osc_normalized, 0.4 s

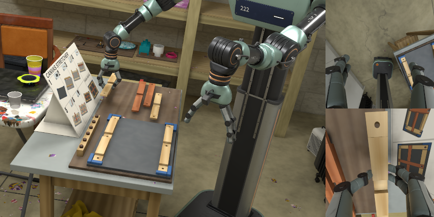R 212 -648 87, 0 0 -100, 48 -88 0, 27, tips 0 -22 144, 12 23 146, -12 23 146. L 639 92 339, 0 0 -100, 0 -100 0, 126, tips 0 75 145, 12 -74 147, -12 -74 147. Base. Camera 1587 484 891, -77 -45 -45, -56 82 13

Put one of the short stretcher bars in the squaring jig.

[-0.008, -0.008, -0.004, 0.000, 0.000, 0.000, 0.80, 0.000, 0.000, 0.000, 0.000, 0.000, 0.000, 0.000, 0.000, 0.000, -0.011, -0.009, 0.006, 0.000, 0.000, 0.000, -1.00, 0.000, 0.000, 0.000, 0.000, 0.000, 0.000, 0.000, 0.000, 0.000, 0.129, 0.161, -0.059]
